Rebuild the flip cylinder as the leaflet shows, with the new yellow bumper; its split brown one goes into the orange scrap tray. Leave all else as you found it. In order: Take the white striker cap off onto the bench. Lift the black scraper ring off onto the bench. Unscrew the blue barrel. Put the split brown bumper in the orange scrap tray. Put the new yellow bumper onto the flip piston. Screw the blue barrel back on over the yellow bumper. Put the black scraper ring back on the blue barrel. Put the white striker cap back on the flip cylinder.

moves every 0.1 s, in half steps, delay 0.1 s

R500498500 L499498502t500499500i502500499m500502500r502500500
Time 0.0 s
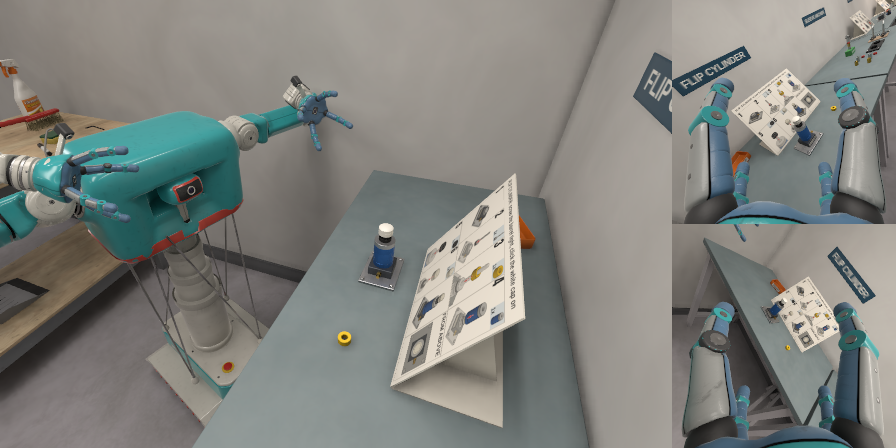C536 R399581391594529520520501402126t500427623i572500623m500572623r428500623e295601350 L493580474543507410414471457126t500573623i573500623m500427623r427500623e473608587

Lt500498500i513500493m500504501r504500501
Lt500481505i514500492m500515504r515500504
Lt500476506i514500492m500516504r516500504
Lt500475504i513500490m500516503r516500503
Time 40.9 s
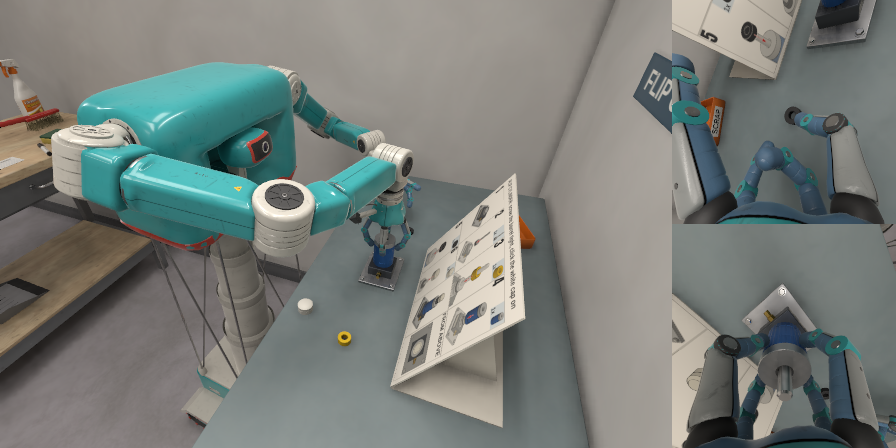C536 R526633414500600500518500598047t500471624i530500624m500530624r470500624e477577361 L546640464539564434415499448036t500525623i598500606m500475624r517500579e487611561

R498498499500394500500t500507498i489500496m500487496r512500496
R499498502500388500500t500511495i482500493m500480492r518500492
R497496501498388499500t500513495i481500493m500479492r520500492
R498496499498390499500
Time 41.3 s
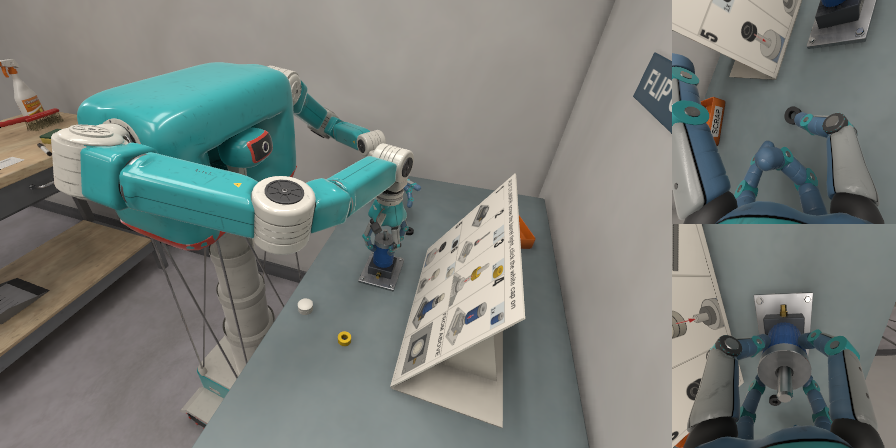C536 R526634414500600500443500582044t500472623i529500623m500529623r471500623e477574360 L546640464539564434415499448036t500525623i598500606m500475624r517500579e487611561

R498496499499390502500
R498496499499388502500
R498496499498388499500
R498496499500388500500
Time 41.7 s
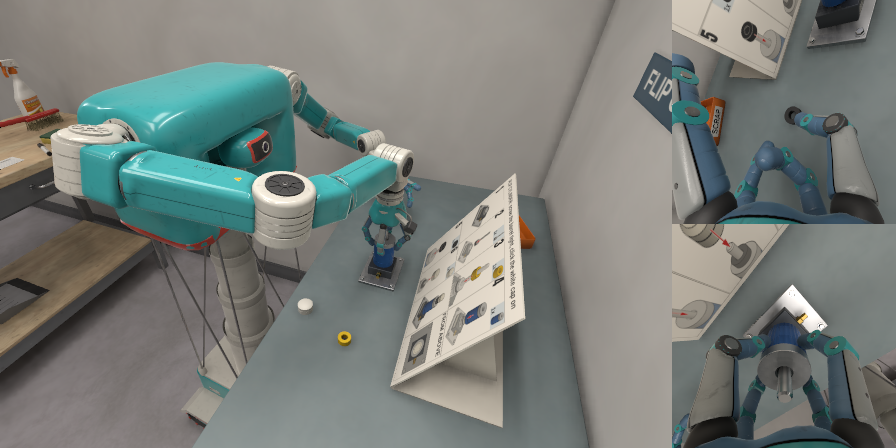C536 R526634415500600500401500512044t500472623i529500623m500529623r471500623e477572361 L546640464539564434415499448036t500525623i598500606m500475624r517500579e487611561

R498496499500390500500
R498496499498390499500
R498496499498388499500e500500500
R498496499498388499500
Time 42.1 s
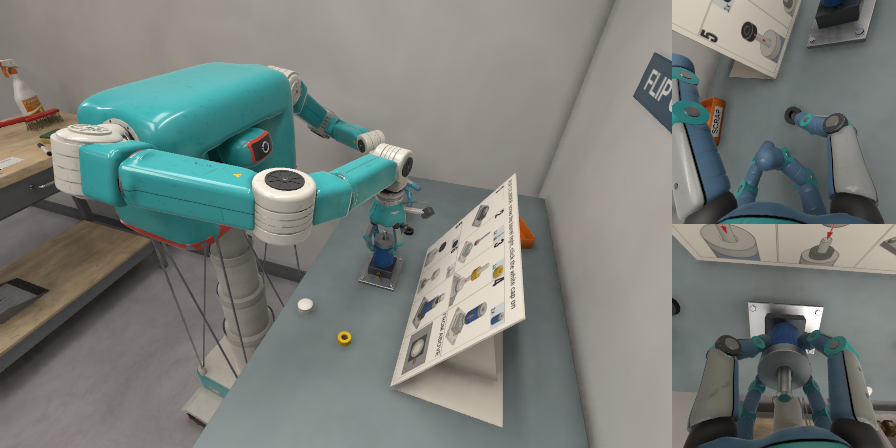C536 R526634415500600500424500435044t500472623i529500623m500529623r471500623e478571361 L546640464539564434415499448036t500525623i598500606m500475624r517500579e487610561

R498496499500390500500
R498496499500388500500
R498496499498388499500
R498496499498388499500
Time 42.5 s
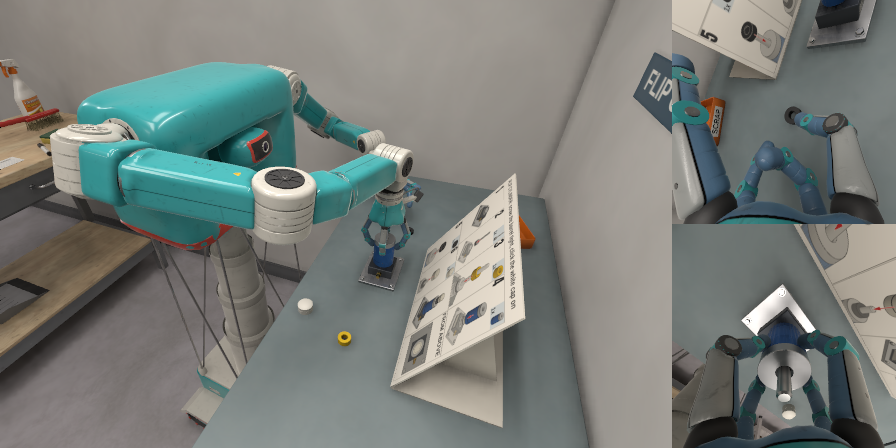C536 R526634415500600500498500400044t500472623i529500623m500529623r472500623e478570360 L546640464539564434415499448036t500525623i598500606m500475624r517500579e487610561

R500496500498388499500
R501496498498388499500
R500494500498390499500
R500496500497388501500
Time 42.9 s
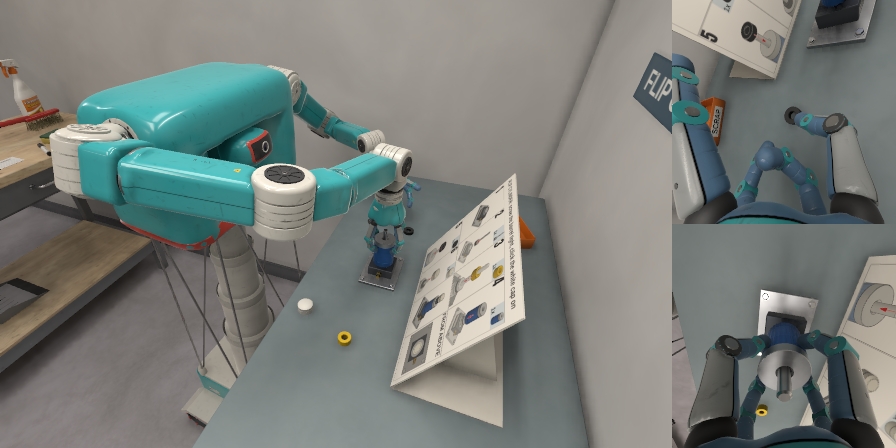C536 R526634415500600500573500431044t500472623i529500623m500529623r472500623e478569360 L546640464539564434415499448036t500525623i598500606m500475624r517500579e487610561

R500496500500388500500
R500494500500388500500
R500496500498388499500
R500496500498396499500
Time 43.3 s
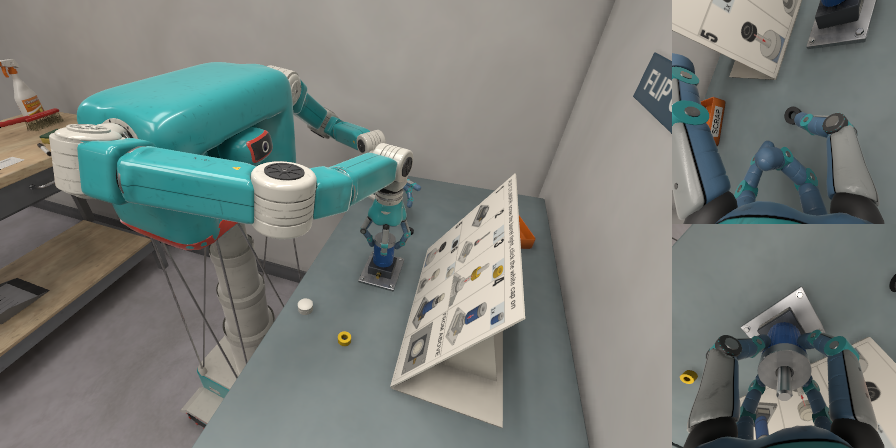C536 R526633414500600500600500508044t500472623i529500623m500529623r472500623e478568361 L546640464539564434415499448036t500525623i598500606m500475624r517500579e487610561

R500494500500434500500
hold
hold
hold
